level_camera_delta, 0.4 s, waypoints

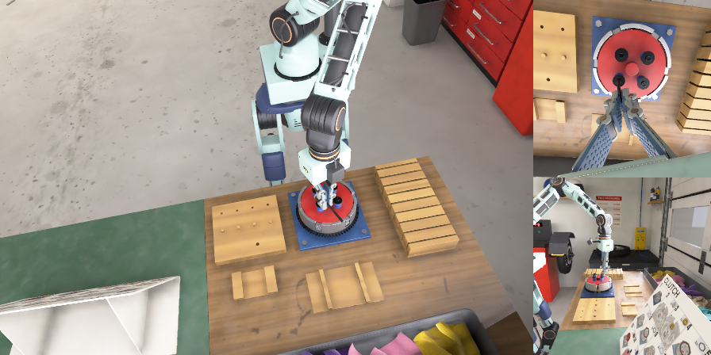R 44 765 530, 0 100 0, 87 0 49, 3. Base. Camera 903, -10 77 62, 99 13 0

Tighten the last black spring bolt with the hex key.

R500500500500500500511 B500500500
